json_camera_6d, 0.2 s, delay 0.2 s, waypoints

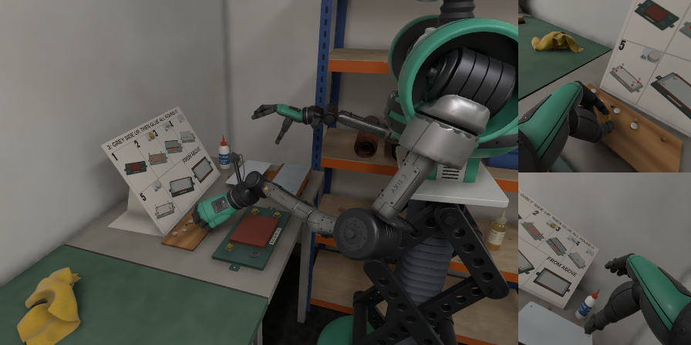R 26 -152 1196, -68 55 49, -68 -72 -12, 96, tips 15 -12 123, 21 106 124, 4 106 125, -13 107 122, -28 104 102. L -164 129 998, -37 44 82, 83 -24 50, 2, tips 16 -35 124, 16 -60 125, 6 -44 70, -10 -40 62, -21 -40 56. Base. Camera 579, -1 -90 -43
{"right": {"position": [0.026, -0.152, 1.196], "rotation": [-0.286, 0.412, -0.865, -0.679, -0.724, -0.120], "gripper": 0.096, "thumb": [0.015, -0.012, 0.123], "index": [0.021, 0.106, 0.124], "middle": [0.004, 0.106, 0.125], "ring": [-0.013, 0.107, 0.122], "little": [-0.028, 0.104, 0.102]}, "left": {"position": [-0.164, 0.129, 0.998], "rotation": [-0.418, -0.866, 0.275, 0.830, -0.241, 0.503], "gripper": 0.002, "thumb": [0.016, -0.035, 0.124], "index": [0.016, -0.060, 0.125], "middle": [0.006, -0.044, 0.070], "ring": [-0.010, -0.040, 0.062], "little": [-0.021, -0.040, 0.056]}, "base": [0.000, 0.000, 0.000]}

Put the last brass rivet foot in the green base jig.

{"right": {"position": [0.026, -0.151, 1.196], "rotation": [-0.287, 0.416, -0.863, -0.677, -0.726, -0.124], "gripper": 0.096, "thumb": [0.015, -0.012, 0.123], "index": [0.021, 0.106, 0.124], "middle": [0.004, 0.106, 0.125], "ring": [-0.013, 0.107, 0.122], "little": [-0.028, 0.104, 0.102]}, "left": {"position": [-0.075, 0.153, 0.913], "rotation": [-0.354, -0.885, 0.304, 0.881, -0.205, 0.427], "gripper": 0.000, "thumb": [0.017, -0.045, 0.122], "index": [0.017, -0.051, 0.123], "middle": [0.006, -0.044, 0.064], "ring": [-0.010, -0.042, 0.057], "little": [-0.021, -0.041, 0.052]}, "base": [0.000, 0.000, 0.000]}
